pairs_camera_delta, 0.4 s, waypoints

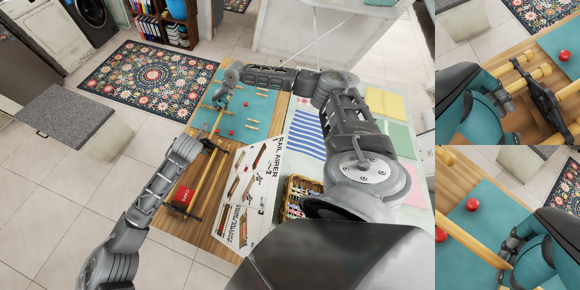R 31 -200 798, 30 51 80, -91 -10 40, 10, tips 15 35 124, 24 61 125, 6 59 125, -10 43 56. L -74 29 659, 48 30 82, 80 24 -56, 28, tips 15 -25 124, 23 -68 125, 6 -69 126, -10 -40 66. Base. Camera 1588, 0 -42 -91

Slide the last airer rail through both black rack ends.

R: position x=-5 y=+5 z=-3 grip=-10 thumb thumb_x=+0 thumb_y=+19 thumb_z=-7 index index_x=-2 index_y=-7 index_z=-3 middle middle_x=-1 middle_y=-9 middle_z=-4 ring ring_x=+0 ring_y=+0 ring_z=+0 | L: position x=+0 y=+0 z=+0 grip=+1 thumb thumb_x=+0 thumb_y=+0 thumb_z=+0 index index_x=+0 index_y=-1 index_z=+0 middle middle_x=+0 middle_y=-1 middle_z=+0 ring ring_x=+0 ring_y=+0 ring_z=+0 | base forward=+0 left=+0 turn_left=+0.0
